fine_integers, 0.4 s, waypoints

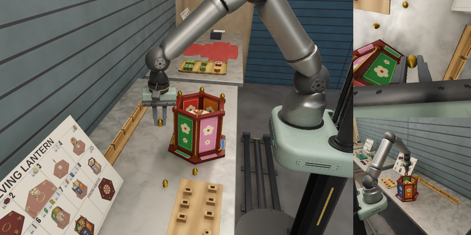R 542 191 1023, 0 0 -100, 97 26 0, 18. Base. Camera 323 952 1514, 18 -84 -52, -98 -20 0
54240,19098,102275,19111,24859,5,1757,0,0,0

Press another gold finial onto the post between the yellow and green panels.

51685,10768,106812,19136,24878,-60,0,0,2,0
